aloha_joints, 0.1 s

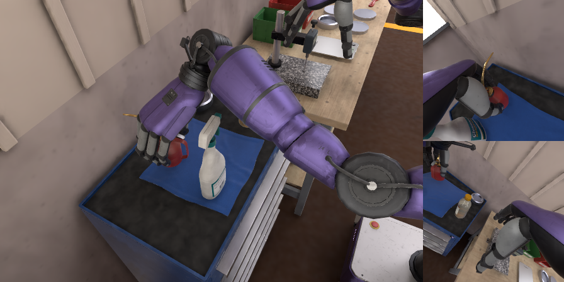R joints 70 14 -48 107 35 -115 57, 761 -74 255, 0 0 -100, 100 0 0, 168, tips 26 -18 216, 37 182 218, 7 183 219, -22 184 213, -49 181 180. L joints 74 14 -46 50 12 -97 83, 1059 417 110, 9 -3 -99, -42 -91 -1, 66, tips 27 -36 217, 37 -127 220, 6 -129 220, -22 -120 213, -48 -124 191. Torso joints 555. Camera 603 855 784, 37 -56 -74, -87 -49 -6
[1.286, 0.249, -0.806, 0.873, 0.217, -1.688, 1.443, 0.39, 0.027, -0.036, 0.217, 0.037, -0.127, 0.220, 0.006, -0.129, 0.220, -0.022, -0.120, 0.213, -0.048, -0.124, 0.191, 1.217, 0.247, -0.839, 1.864, 0.613, -2.006, 0.994, 1.00, 0.026, -0.018, 0.216, 0.037, 0.182, 0.218, 0.007, 0.183, 0.219, -0.022, 0.184, 0.213, -0.049, 0.181, 0.180, 0.555]

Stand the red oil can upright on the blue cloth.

[1.309, 0.158, -0.811, 0.787, 0.185, -1.730, 1.510, 0.30, 0.029, -0.073, 0.209, 0.036, -0.104, 0.215, 0.007, -0.115, 0.216, -0.022, -0.120, 0.213, -0.048, -0.124, 0.191, 1.216, 0.247, -0.838, 1.864, 0.613, -2.005, 0.994, 1.00, 0.026, -0.018, 0.216, 0.037, 0.182, 0.218, 0.007, 0.183, 0.219, -0.022, 0.184, 0.213, -0.049, 0.181, 0.180, 0.555]
